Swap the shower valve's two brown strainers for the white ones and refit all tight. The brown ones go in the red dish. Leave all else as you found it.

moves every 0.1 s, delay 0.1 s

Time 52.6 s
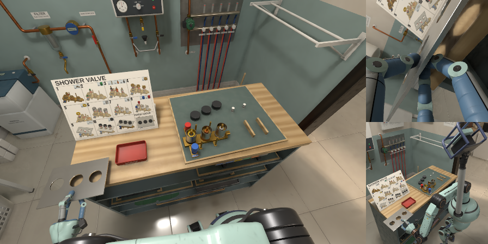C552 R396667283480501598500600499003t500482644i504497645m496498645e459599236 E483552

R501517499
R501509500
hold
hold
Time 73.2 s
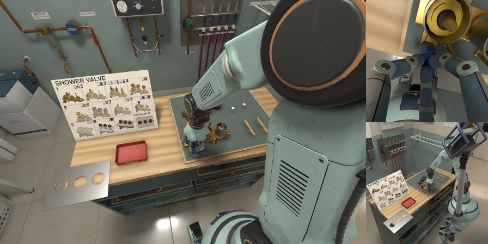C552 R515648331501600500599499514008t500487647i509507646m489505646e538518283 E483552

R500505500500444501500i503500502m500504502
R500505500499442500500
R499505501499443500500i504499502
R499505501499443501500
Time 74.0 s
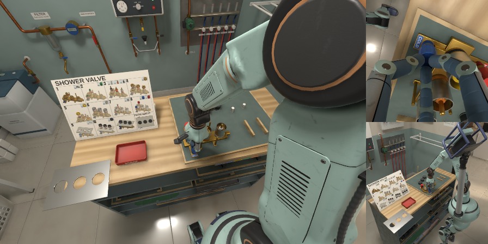C552 R515648331500600500477500597008t500488647i509506646m488505646e538518282 E483552

R498505500499443501500
R498505500499443501500
R498505500499444500500m501507502
R498505499499443500500
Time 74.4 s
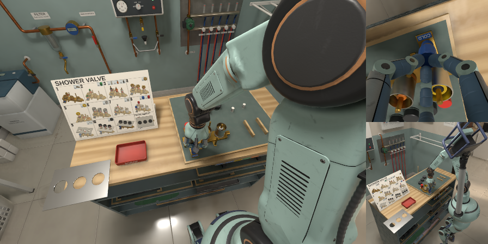C552 R515648332500600500413500549008t500487646i510505646m489504646e538518282 E483552

R498505499499442501500i505502503m500508502
R498505499499443501500t500502500
R498505499499444500500m499508502
R498505499500444500500
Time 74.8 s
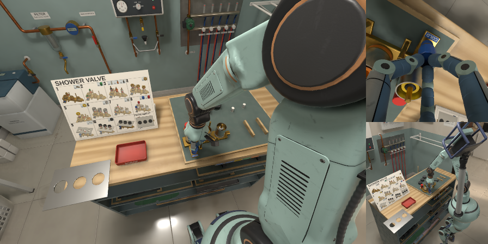C552 R515648332500600500405500468008t500487647i510505646m491507646e538518282 E483552

R499505499499443501500i506503502
R499505499499444501500m497504502
R499505498499444501500t500502499m496503502
R499505498499443500500i505503502
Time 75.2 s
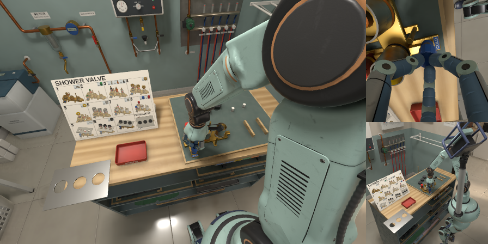C552 R515648332500600500460500409009t500487647i511505646m492509646e538518282 E483552

R499505498500446500500t500503499i505503503
R499505498500466500500i505503503m495502503
R500505498499487500500m494501503
hold
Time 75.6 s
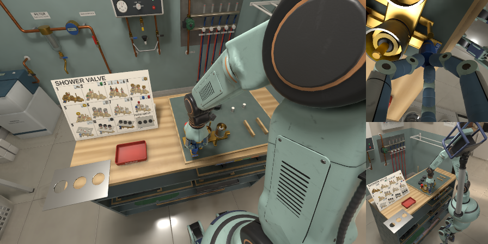C552 R515648332501600500519500402009t500487647i511506646m492509646e538518282 E483552

Rm493500503
R500504499i505503503
R500498499m492499503
R500491499500504500500i505504503m492499503
R499492499500523500500t500501500i501502501m496499501
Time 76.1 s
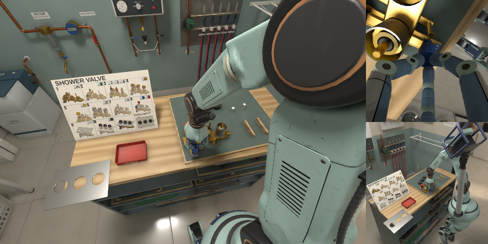C552 R515647331501600499520499402011t500488647i513507648m488508648e538518282 E483552

R499496500500543500500t500498500i497499498m503499498
R500500500500553500500i496497497
R500500500500555500500m504499498
R500500500500555499500
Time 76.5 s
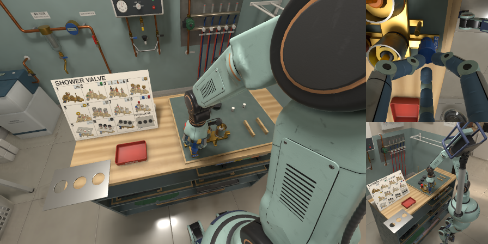C552 R515645331500600500466500406012t500488646i513508648m487507648e539517280 E483552

R500500500500555499500
R500501500500555500500i499500500
R500500500500556500500
R500500500500556499500
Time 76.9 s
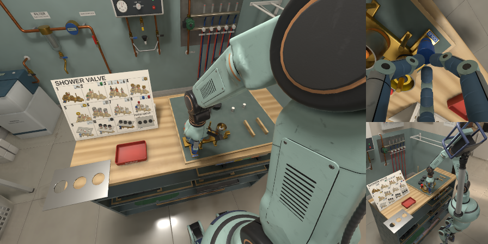C552 R515645331500600500408500461010t500488646i511506646m489506647e539517280 E483552

R500500500500556499500
R500501500500554500500
R500500500500555500500
R500500500500555499500
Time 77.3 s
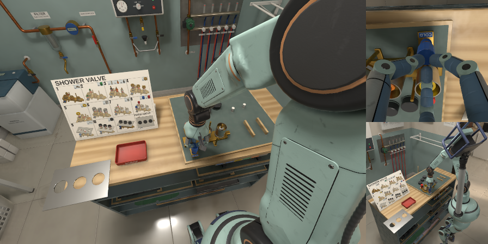C552 R515645331500600499409500542009t500488646i511506647m489506647e539517280 E483552

R500500500500555499500
R500500500500556500500
R500500500501557500500
R500500500501556499500
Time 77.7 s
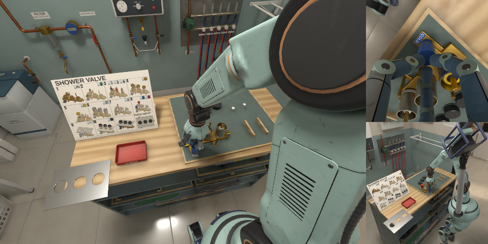C552 R515645331500600499470501595009t500488646i511506647m489506647e539517280 E483552

R500500500500556499500
R500500500500555500500
R500501500500555500500
R500500500500556500500
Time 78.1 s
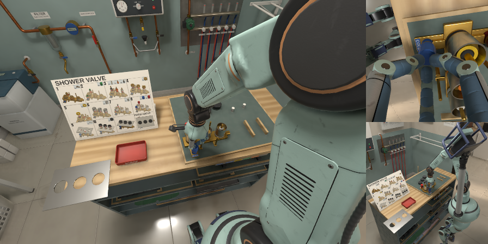C552 R515645331500600499550500587009t500488646i511506647m489506647e539517280 E483552

R500500500501556499500
R500500500501556499500
R500500499500555500500
R500500500500555500500
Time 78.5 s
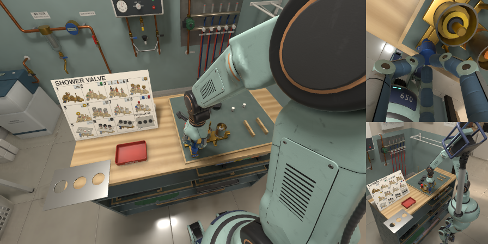C552 R515645331501600500598500520009t500488646i511506647m489506647e539517280 E483552

R500500500500556499500
R500500500500555499500
R500501500500552500500
R500508500501533500500
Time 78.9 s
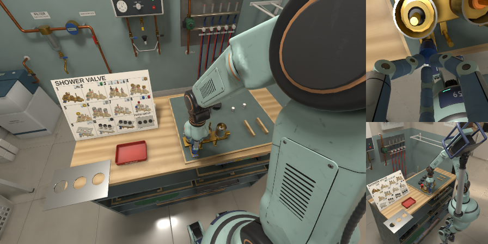C552 R515645331500600499581499442009t500488646i511506647m489506647e539517280 E483552

R501514500500508499500
R500510500500479500500
R500505500500456501500
R500505500500445500500t500499501
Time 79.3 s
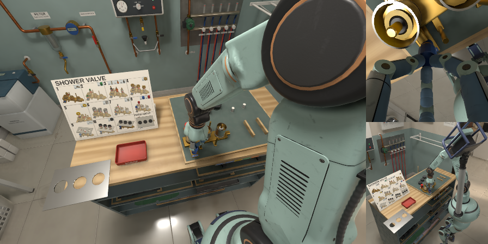C552 R515648331500600499571499430008t500488646i510507646m489506646e538518282 E483552

R499505500500444500500i501499501
R499505500499444501500t500501500i498498499m503500499
R500505500499443501500t500504498i494495497m507497497
R499505500500443500500t500506497i492494495m509495495
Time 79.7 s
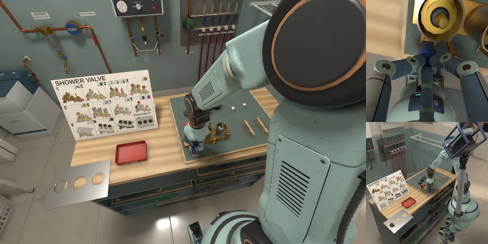C552 R515648331500600500600500503008t500489646i510507646m489506646e538518282 E483552

R500504500500443500500t500504498i494496497m507496497
R501503499499442500500t500501500i497498498m504498498
R501502499499443500500
R500502500499443501500i498498499m503499499
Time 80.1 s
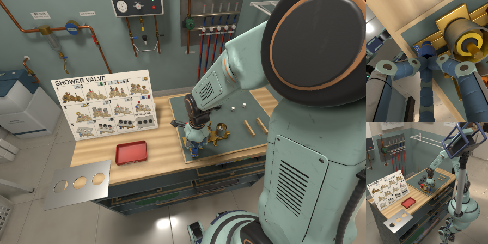C552 R515648331500600500565500576000t500492644i506504644m493503644e538518282 E483552

R500502500500444501500m502499499
R500502500500443500500t500499501i499499500m502500500
R500502500500443500500m501500500
R500502500499443500500t500499501i500499500
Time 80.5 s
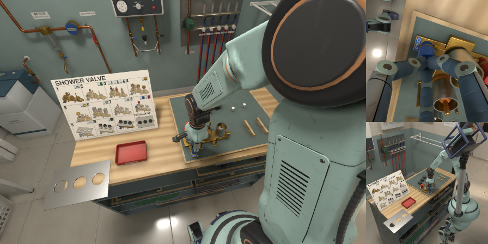C552 R515648331500600500487500599000t500492644i507504644m493503644e538518282 E483552

R500503500499444500500t500498501i501500500m500501500
R500503500500444501500i501500501m500501501
R500503500500443501500i502501501m499502501
R500503500500442500500i501500501
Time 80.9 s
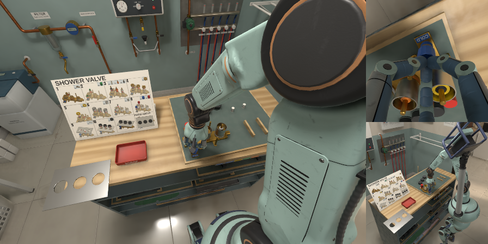C552 R515648331500600500419500558001t500491644i507504644m492503644e538518282 E483552

R500503501500442500500
R499503501499443500500
R499503501499444500500m500501501
R500503500500444501500
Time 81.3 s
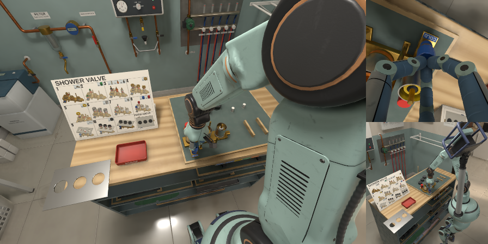C552 R515648331501600499405500468001t500491645i507505645m492503645e538518283 E483552

R500503500500442501500
R500503500500443500500
R500503500500443500500i502500501m499502501
R500503500500443501500t500498501
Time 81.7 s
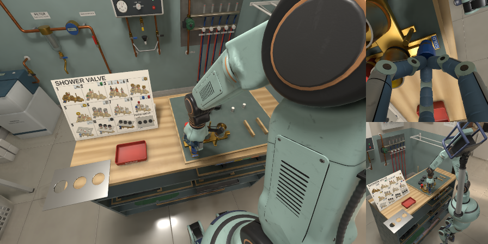C552 R515648331500600500460500408001t500491645i507505645m492503645e538518282 E483552

R500503500499447501500
R499503500500467500500
R499503500500486500500m499502501
hold
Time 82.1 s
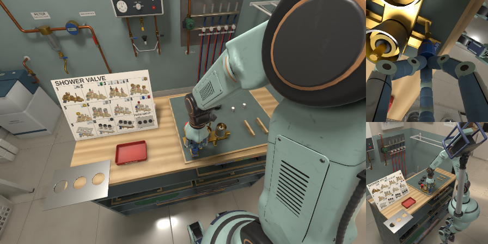C552 R515648331500600500517500402002t500491645i507505645m492503645e538518282 E483552

Rt500499501m500501500
R500502501i501499500
R500496501
R499489500500504500500
R500490500500523500500t500497502i503502502m497502502
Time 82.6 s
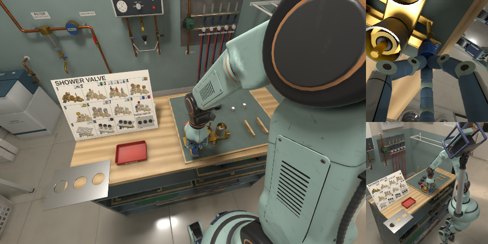C552 R515647331500600499520499402003t500490645i508505645m492504645e538518282 E483552

R500496500500543499500t500498501
R500500501500554499500
R500501500500555500500
R500500499500556500500
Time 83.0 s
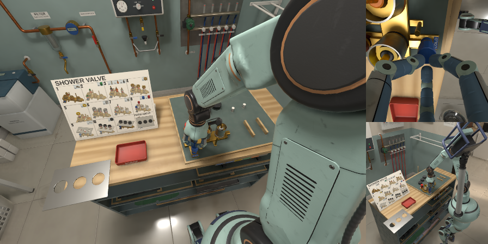C552 R515645331500600500467500405008t500488647i510506647m489506647e539517280 E483552

R500500500500556499500
R500500500500556499500
R500500500500555500500
R500500500500555500500
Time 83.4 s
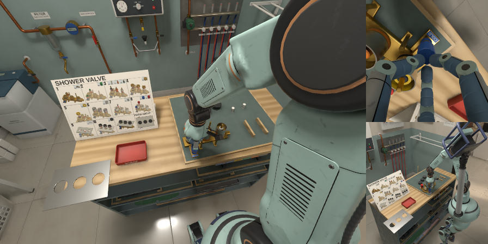C552 R515645331500600499408500461009t500488647i511506647m489506647e539517280 E483552

R500500500500555499500
R500500500500556499500
R500501500500556500500
R500501500500556500500
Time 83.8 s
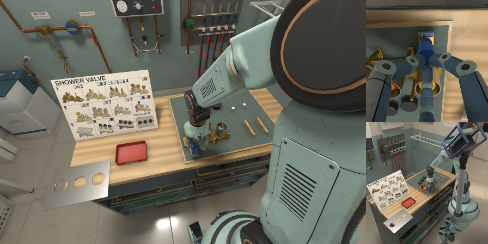C552 R515645331500600499409501541009t500488647i511506647m489506647e539517280 E483552

R500500500500557499500
R500500500500555499500
R500500500501555500500
R500500500501556500500
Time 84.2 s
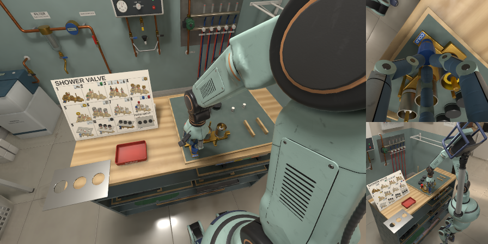C552 R515645331500600499470501595009t500488647i511506647m489506647e539517280 E483552

R500500500500555500500
R500500500500556500500
R500500500500556499500
R500500500500556499500
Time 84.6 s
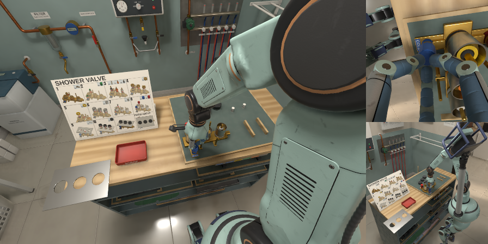C552 R515645331500600500550500586009t500488647i511506647m489506647e539517280 E483552

R500500500500555500500
R500500500500555500500
R500500500500555499500
R500500500500556499500
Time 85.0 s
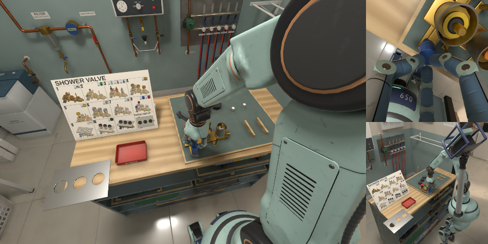C552 R515645331500600499598500521009t500488647i511506647m489506647e539517280 E483552

R500500500501555499500
R500500500501556499500
R500501499500551500500
R500508499500533500500
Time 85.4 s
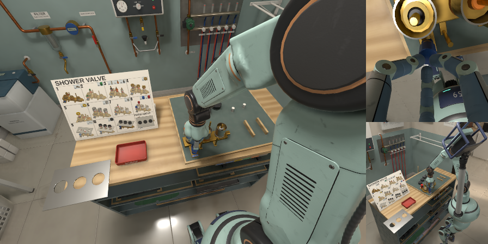C552 R515645331500600500575499434009t500488647i511506647m489506647e539517280 E483552

R500513500500508500500
R500510501500479500500
R500505500500456500500
R500505500500445500500i501499500
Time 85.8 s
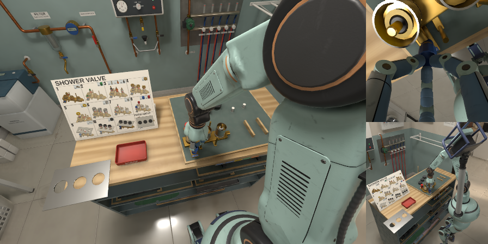C552 R515647331500600499571500430008t500488646i510507646m489506646e538518282 E483552

R500505500500444501500t500499500i502499500
R499505501499443501500t500498501
R499504501500443500500i502498501
R499504501500443500500m500501501
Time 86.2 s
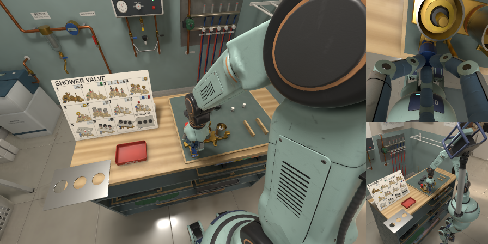C552 R515647331500600499600500503008t500489646i510507646m489506646e538518282 E483552

R499504501500443501500m501502501
R499504501499443501500t500497502
R499505501499443501500
R498505500500443501500
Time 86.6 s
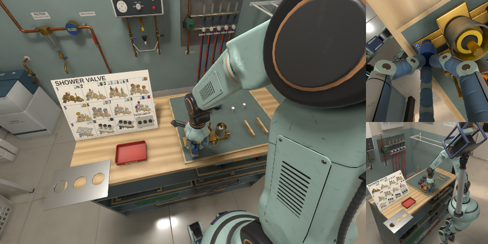C552 R515647331501600499556500583008t500489646i510506646m488505646e538518282 E483552

R498505500500443501500t500496502i503499502m502503501
R498505500499444501500
R498505500499443501500
R498505500500443501500t500496501i504500501
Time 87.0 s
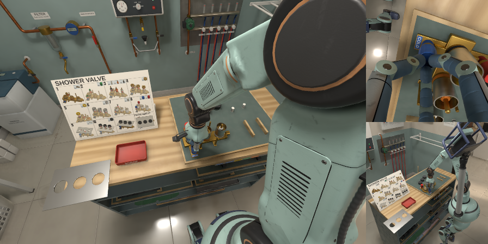C552 R515647331500600500488500599007t500489647i509506646m488505646e538518282 E483552

R499505500500444500500t500496501m502504501
R499505500500443500500
R499505500499444501500i504501502
R499505500499443501500i504502502m500505501
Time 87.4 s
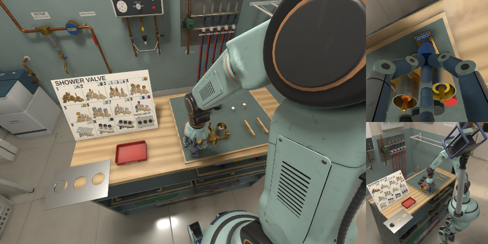C552 R515647332500600500418500558007t500487646i510505646m490505646e538518282 E483552

R499505499499443500500i504502502
R499505499500443500500t500497502
R499504500500443501500i505503502m498505502
R499504500499443501500
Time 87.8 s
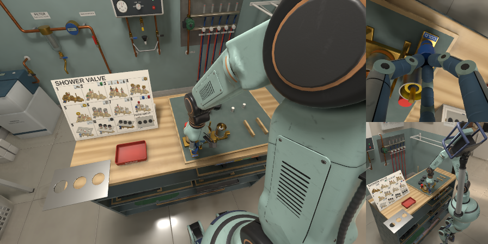C552 R515647331501600500402501478007t500487646i510504646m491506646e538518282 E483552

R499505500499443500500i504503502m497503502
R499505500500443500500i503503502m496502502
R499505500499442501500i503503502
R499505500499443501500m495502502
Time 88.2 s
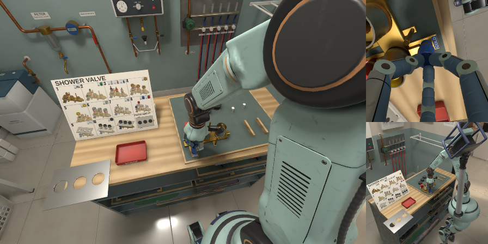C552 R515647331501600500450500413009t500487647i512505647m492508646e538518282 E483552

R498505500499447501500i503504502m495501502
R498505499500466500500t500497502m494501502
R499505499500487500500m494500502
Ri502503502
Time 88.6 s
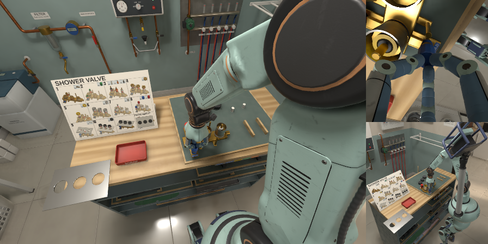C552 R515647332501600500518500402009t500487647i512506647m491508647e538518282 E483552

hold
R499504500m494500501
R499498500
R499491500499503500500t500497501i501503501m495500501
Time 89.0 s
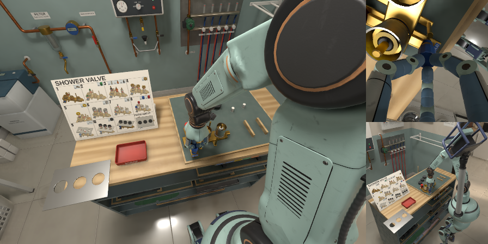C552 R515647331501600500520500402011t500487647i512506647m488507647e538518282 E483552

R499491500500522500500t500500499i500501500m501499500
R500496500500543500500t500502498i498498498m504499499
R500500500500553500500
R500501500500555500500
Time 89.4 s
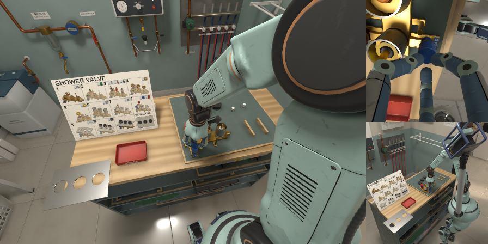C552 R515644331500600500477500403012t500486647i512508647m487507647e539517280 E483552

R500500499500555499500t500501500
R500500500500557499500
R500500500500556500500
R500500500500556500500
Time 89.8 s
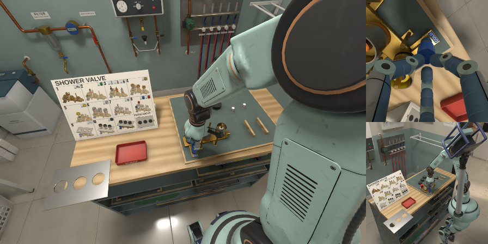C552 R515644331500600500412500452010t500487646i511507646m489507647e539517280 E483552

R500500500500556500500
R500501500500555499500
R500501500500554499500
R500500500500556500500
